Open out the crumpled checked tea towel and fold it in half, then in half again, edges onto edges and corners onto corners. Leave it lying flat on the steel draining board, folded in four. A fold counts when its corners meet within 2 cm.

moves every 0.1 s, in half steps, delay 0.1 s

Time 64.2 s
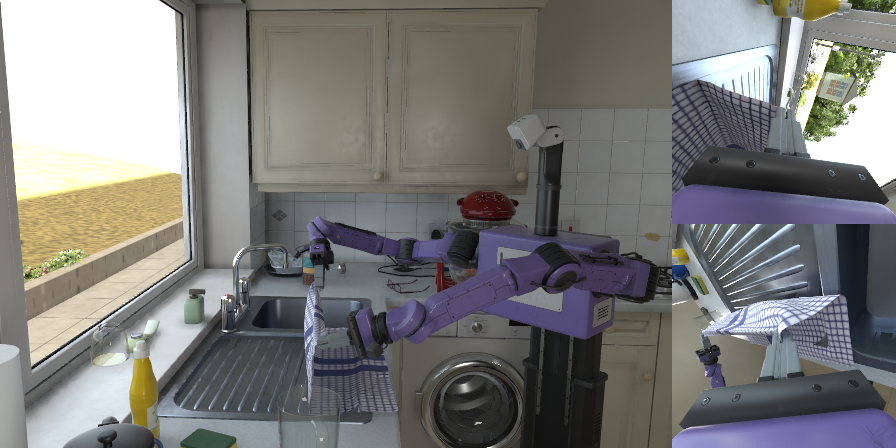C509 R490620682501575434517565574002e568602737 L493614546408531524470405508002e622570548

R566526507500490506500e556544512 L572526513502510504500e561498420
R562534508500490508500 L568534509502510504500e559518424
R560538506500490508500 L566544507502510504500
R560544506500490508500 L566550505502508504500
R556546504500488508500 L564554505502508504500
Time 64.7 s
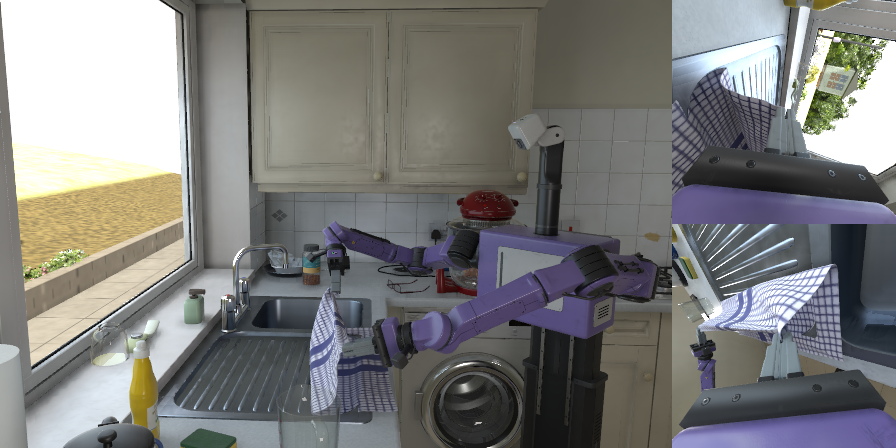C509 R504626683501575434508566575002e582613739 L508621549409529529473404509002e636572530

R552550504500490508500 L560560506502508506500
R548552504500490506500 L556564506
R544552504500490506500 L554566506502506506500
R540550504500490504500 L552562506502506506500
R530536502 L538544504
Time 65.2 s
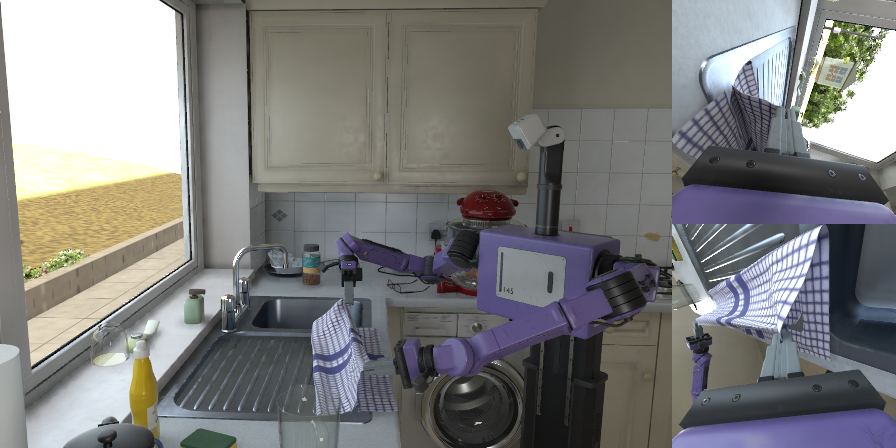C509 R513635684501575434501566575002e591618739 L519632550409526533476403509002e644580522

R518520502
hold
hold
hold
R500500500
